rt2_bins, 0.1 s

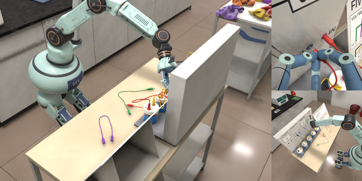R 710 -132 222, 54 -60 -59, -84 -36 -40, 3, tips 0 -7 143, 10 4 144, -10 4 145. Base. Camera 1028 -1092 984, -37 70 -61, 88 48 2

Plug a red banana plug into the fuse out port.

0 128 128 128 128 128 128 255 128 128 128 128 128 128 128 128 128 128 128 128
